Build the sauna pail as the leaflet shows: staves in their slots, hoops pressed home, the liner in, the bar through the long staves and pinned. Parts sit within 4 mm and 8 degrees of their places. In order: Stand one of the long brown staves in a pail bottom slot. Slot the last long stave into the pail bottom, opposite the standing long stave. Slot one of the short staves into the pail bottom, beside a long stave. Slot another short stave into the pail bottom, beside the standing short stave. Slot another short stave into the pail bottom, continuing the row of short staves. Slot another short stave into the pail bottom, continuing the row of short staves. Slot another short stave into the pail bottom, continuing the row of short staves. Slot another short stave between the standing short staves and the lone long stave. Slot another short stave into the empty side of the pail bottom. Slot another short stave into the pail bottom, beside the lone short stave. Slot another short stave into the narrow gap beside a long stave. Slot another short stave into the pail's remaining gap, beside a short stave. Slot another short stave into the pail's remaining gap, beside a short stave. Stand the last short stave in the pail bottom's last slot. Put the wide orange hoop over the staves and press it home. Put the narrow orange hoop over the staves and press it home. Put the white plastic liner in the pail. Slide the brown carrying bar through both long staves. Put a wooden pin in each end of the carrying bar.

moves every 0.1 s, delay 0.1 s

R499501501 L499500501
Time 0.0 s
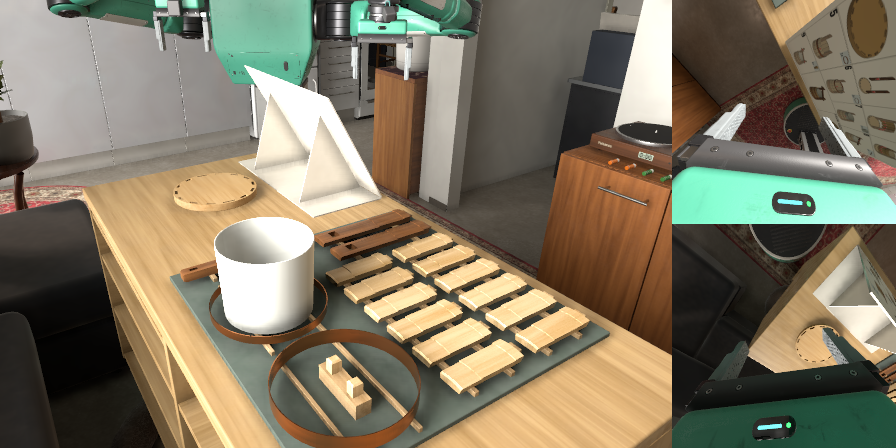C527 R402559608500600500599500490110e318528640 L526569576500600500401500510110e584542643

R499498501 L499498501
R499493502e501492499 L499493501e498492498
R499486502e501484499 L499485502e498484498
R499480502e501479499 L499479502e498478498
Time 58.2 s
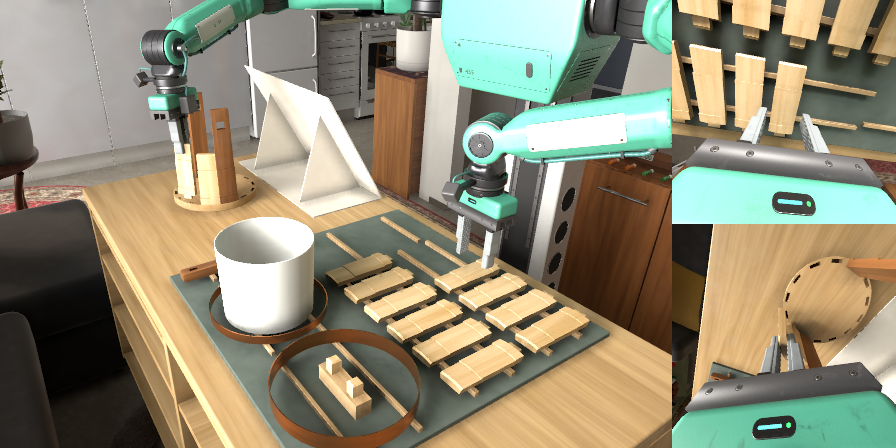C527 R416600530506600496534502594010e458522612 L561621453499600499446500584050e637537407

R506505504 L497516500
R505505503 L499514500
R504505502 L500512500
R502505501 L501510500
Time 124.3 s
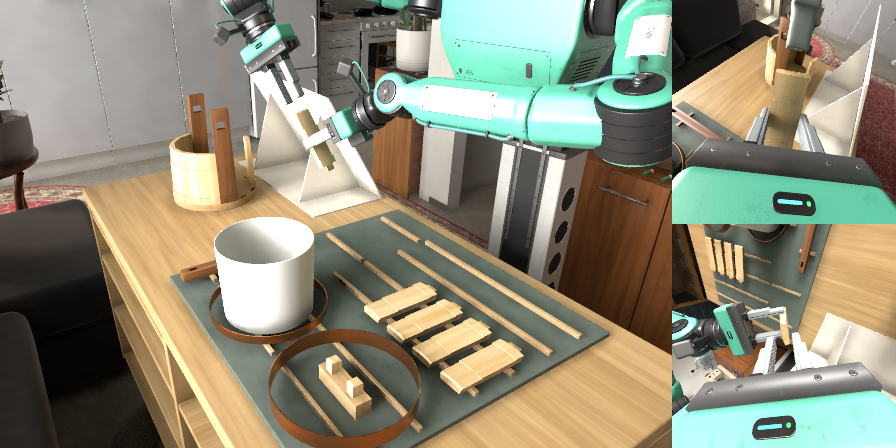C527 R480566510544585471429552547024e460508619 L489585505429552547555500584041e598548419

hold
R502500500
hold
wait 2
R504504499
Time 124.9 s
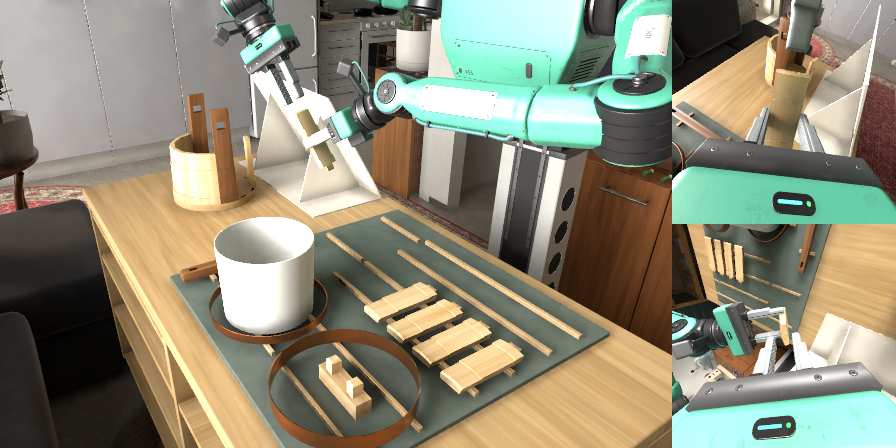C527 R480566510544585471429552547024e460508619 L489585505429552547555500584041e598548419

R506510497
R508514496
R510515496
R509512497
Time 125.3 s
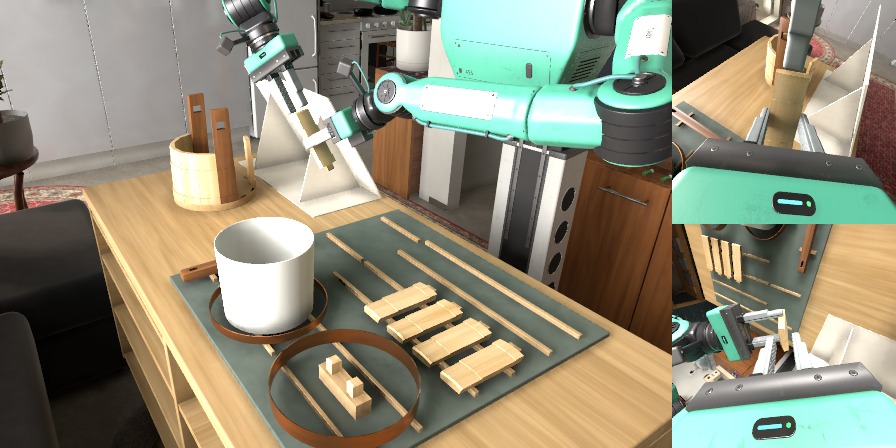C527 R482571509544585472429552547024e460510617 L489585505429552547555500584041e598548419

R507508497
R505504498
R503501500
hold
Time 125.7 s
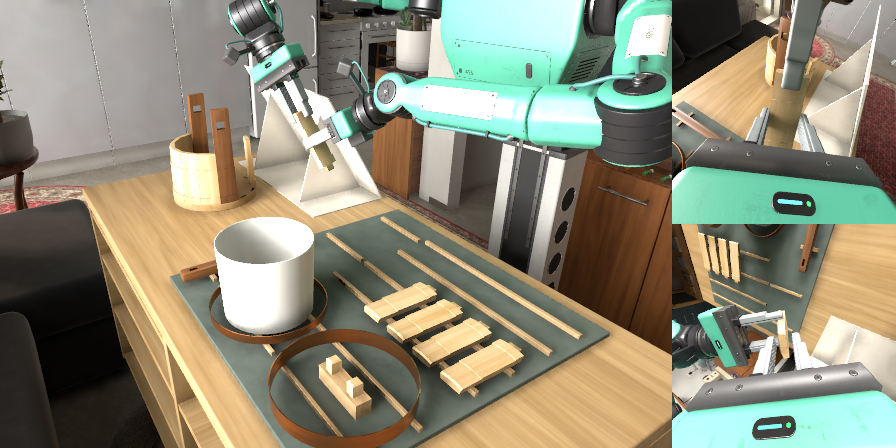C527 R484574508544585472429552547024e459511616 L489585505429552547555500584041e598548419

R501499500500500500476
hold
hold
hold
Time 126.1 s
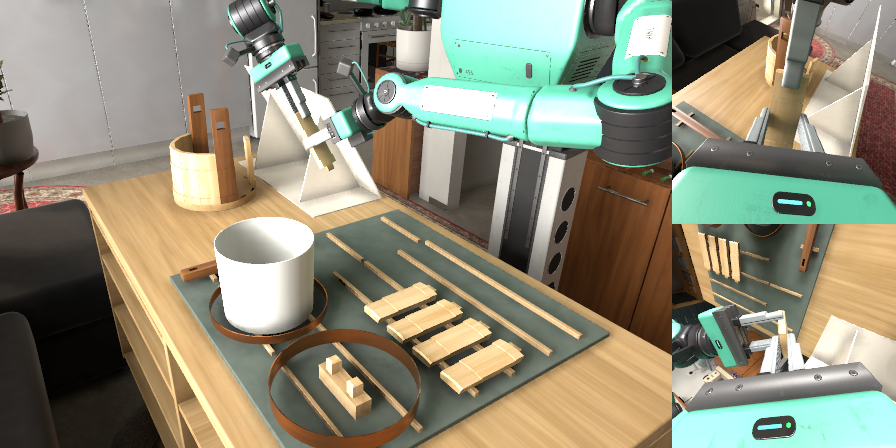C527 R484574508544585471429553547011e459511616 L489585505429552547555499584041e598548419

L502498501500500500515
L502498501500500500510
L502499500
hold
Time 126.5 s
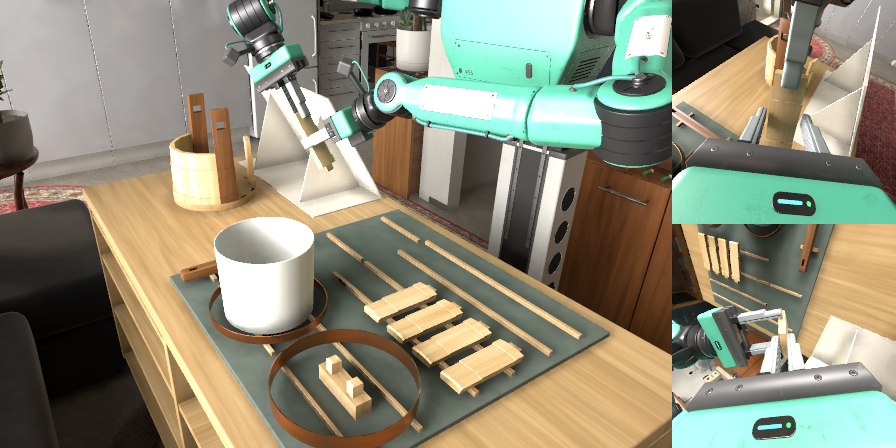C527 R484575508544585471429552547010e459511616 L489585505429552547555499584051e598548419

hold
hold
R497503503 L510492494e505481492
R492507507500500501500 L520487485500500499500e515470485
R485510514501499502500 L529493474501497492500
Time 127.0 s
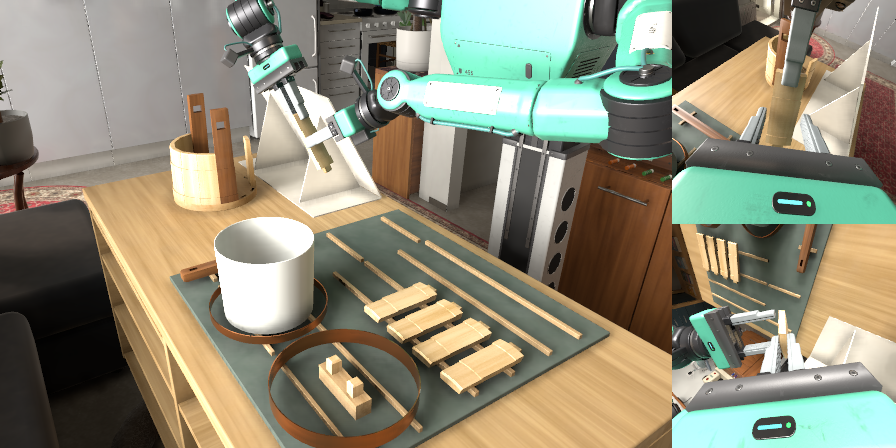C527 R483576509544585472429552547010e459512616 L491582503429552547554500584051e599545418

R480512519501497505500 L533504464502493484500
R478513526502493509500 L529516456503488478500
R477514531503491512500 L523525451503485474500
R476512533504490513500e504496513 L521527449502483473500
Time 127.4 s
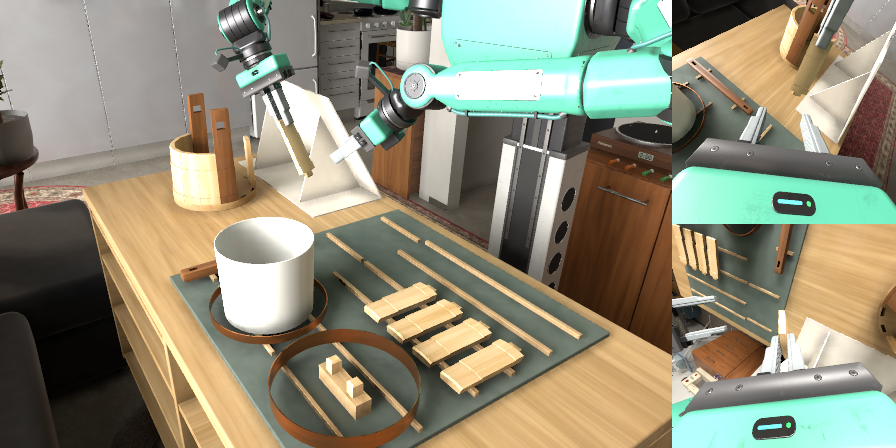C527 R473581518537590476421544542010e460513622 L504586487438567540540484590051e611533411

R476510533504489513500e504496512 L522525449501481473500
R478508533505488513500e504498513 L524526448499480474500
R479509534505489513500e505499514 L524528449498479475500e504498499
R479509533506489513500 L522527450496478476500
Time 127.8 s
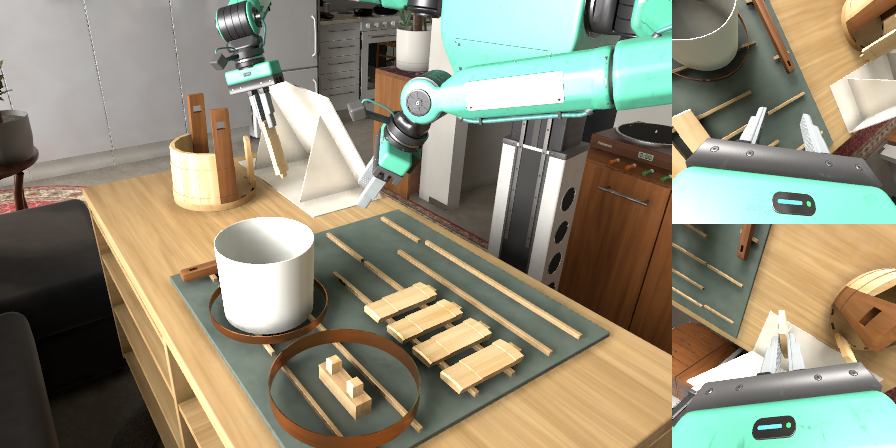C527 R462586533522597487408525530010e462512629 L513598464459587526504473596051e616527409

R479509532506488512500 L521525450495477476500
R480512529506489511500 L521523450493476478500
R482514525505492509500 L522526452492477479500
R488516516503495505500 L520527459492480483500
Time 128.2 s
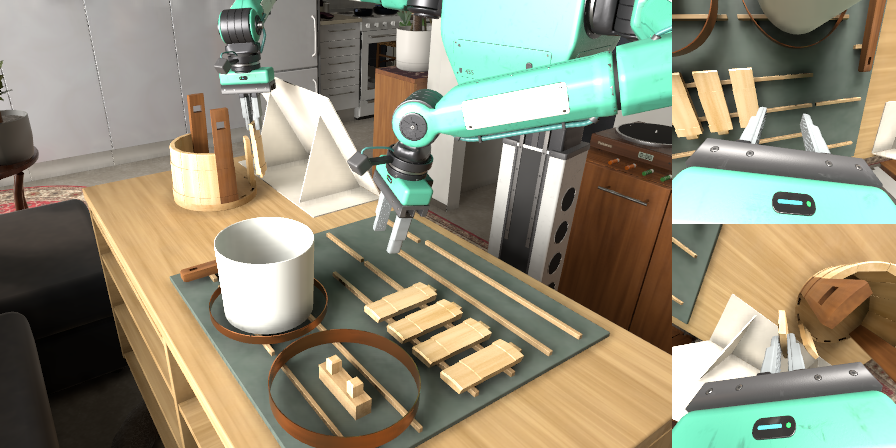C527 R453592546506600497401507515010e465513636 L523609443485598510463485592051e616526409

R493516507502497502500 L516527468493484488500
R496513502 L510524482495491493500
R499508500500500501500 L504518494
R501503500
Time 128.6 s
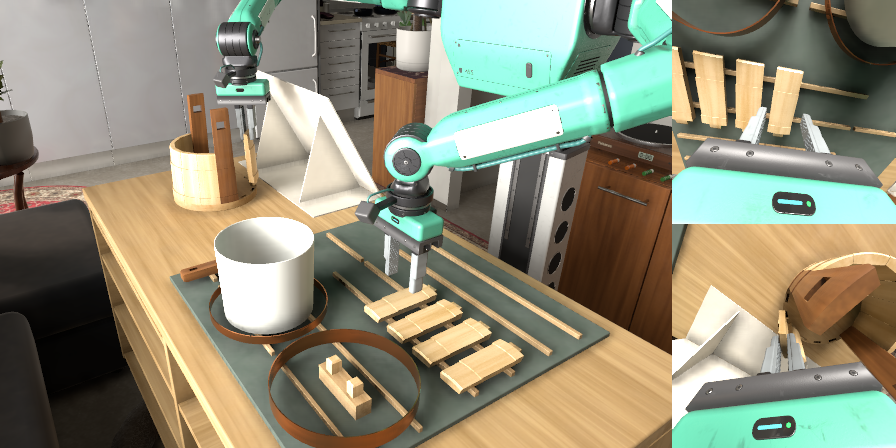C527 R449599549503600500401503511010e465515637 L528620432500600500445500584051e612529410

R501499500 L501501501
hold
L502500500
hold
hold
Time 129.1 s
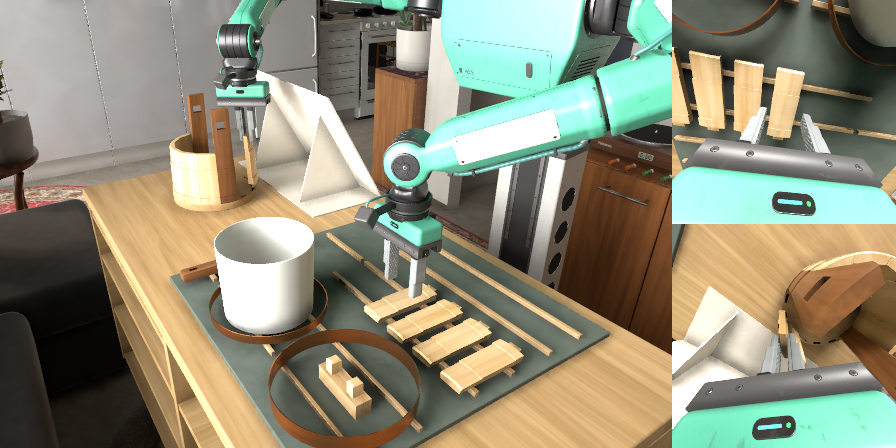C527 R449599549503600500401503512010e465515637 L528621432500600500445500584051e611530410

hold
R500502502 L503505502
R499505503 L505512503
R499506502e498499496 L504515502e495506502
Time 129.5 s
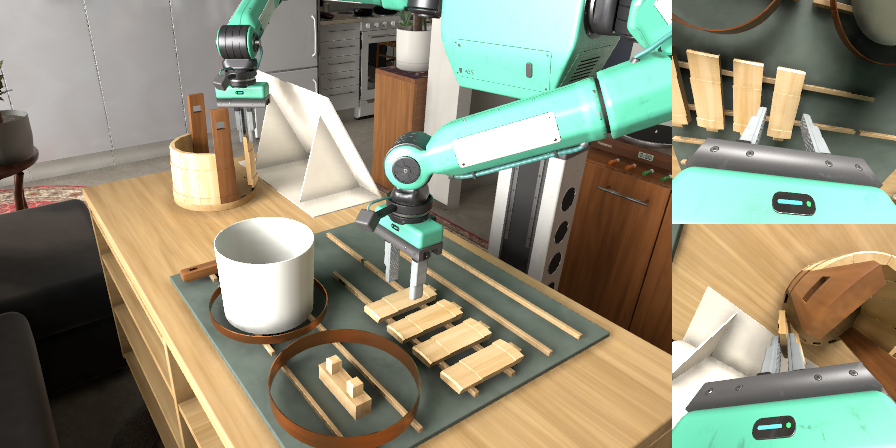C527 R448600549503600500401503512010e465516637 L529623432500600500445500584051e612530410

R499506501 L502513500
R500505501 L501511500
R501505501 L502510500
R502508501 L502506501
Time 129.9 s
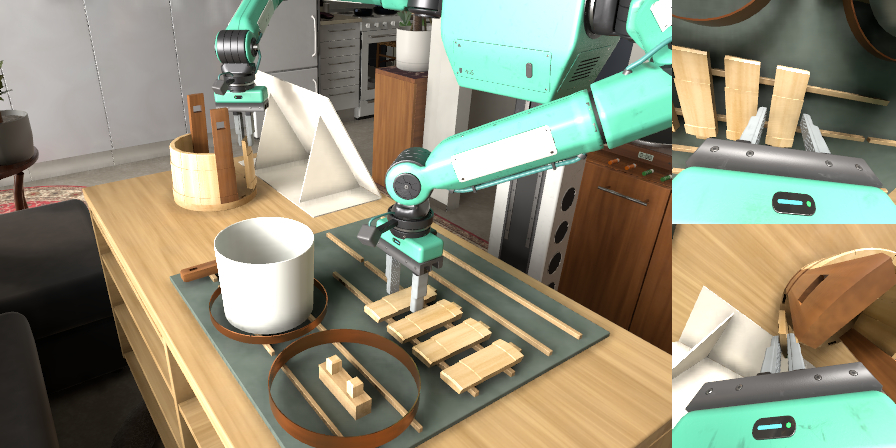C527 R448602550503600499401503512010e465516636 L529629432500600500445500584051e610533411

R501511500 L501502501500500500460
R501514500 L500499500500500500460
R501516501 L499499500500500500460
R502512502 L499499500500500500490
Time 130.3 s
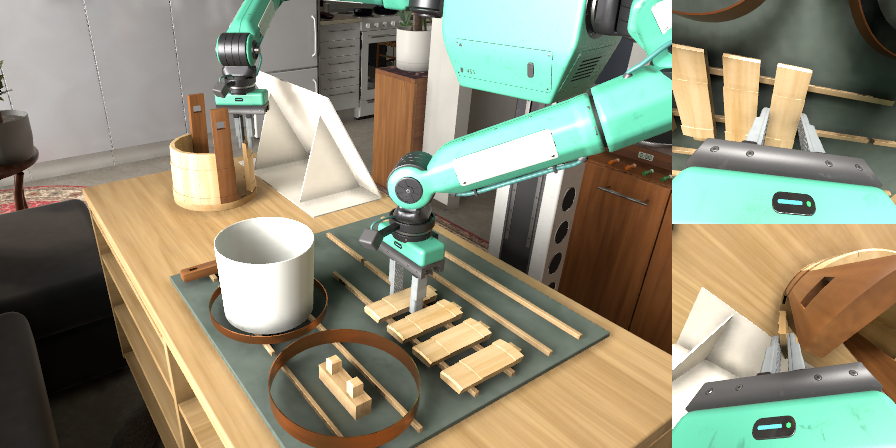C527 R448605549502600499401502512011e464516635 L530630432500600500445500584041e610534411

L501499501500500500490
L502499501500500500490
hold
hold
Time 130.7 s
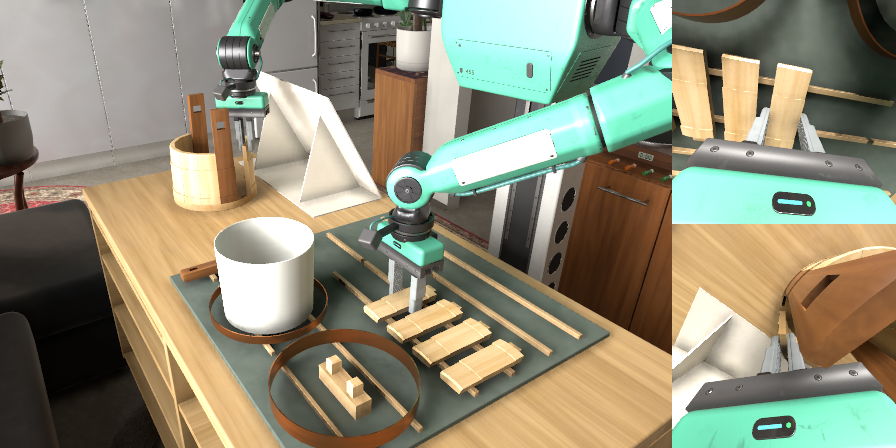C527 R448605549502600499401502512010e464517635 L529630433500600500445500584041e610534411

L500499500
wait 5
L500500501
hold
L500499500
hold
hold
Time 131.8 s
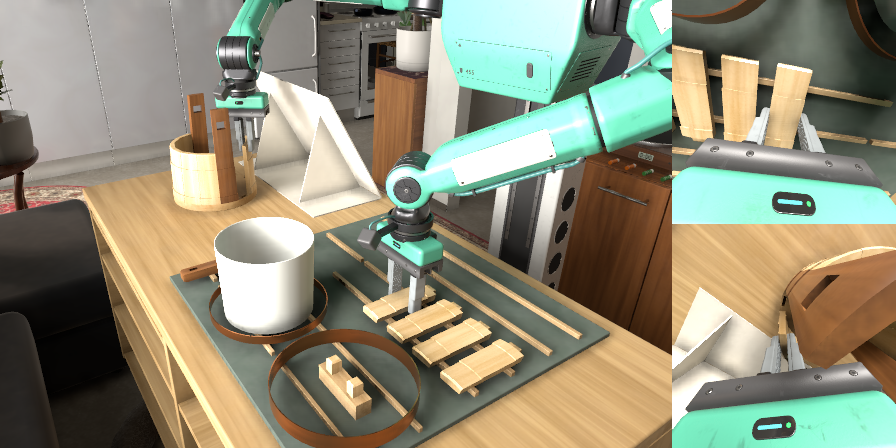C527 R448605549502600499401502512010e464517635 L529630432500600500445500584041e610534411

R501499500500500500500
hold
hold
hold
hold
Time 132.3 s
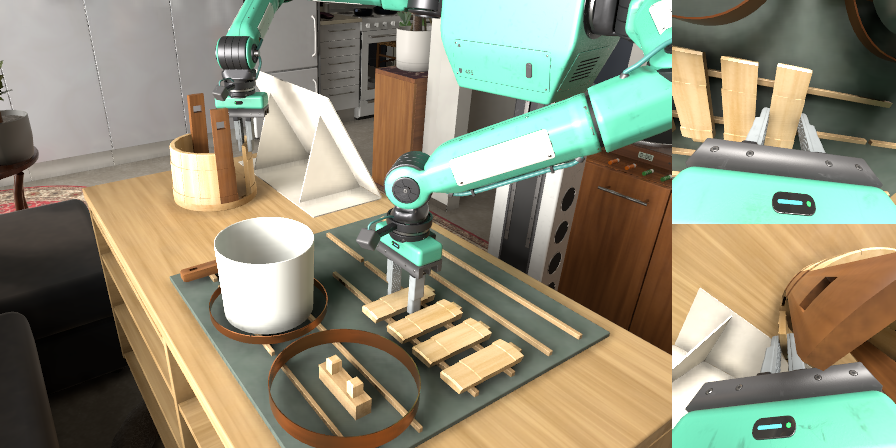C527 R447605549502600499401502512010e464517635 L529630432500600500445500584041e610534411

R501499501500500500518 L502494500
L501487501
R501499500 L499480502500501501500
R502498500 L497476504501503502500
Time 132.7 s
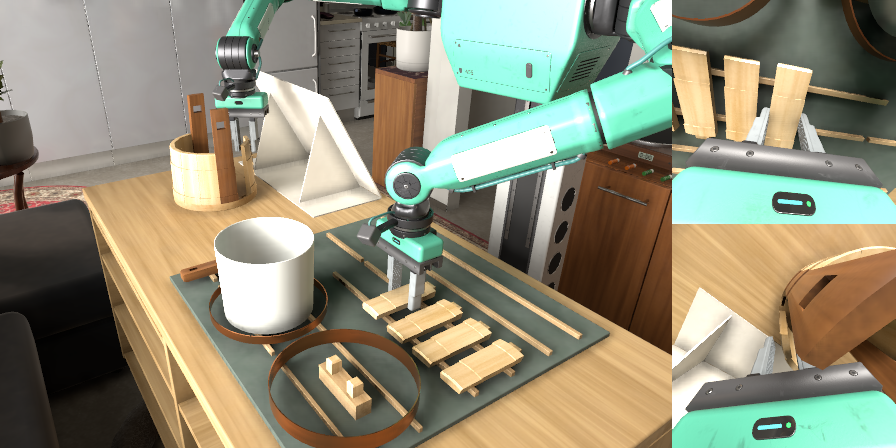C527 R447605549502600499401502512028e464517636 L529628433500600500445500584041e611532411

R503490501501500500500 L492476510502507505500
R503480501 L487479516502510509500
R505469498500500499500 L484480521502513511500
R509463493498501497500 L482480523502514512500
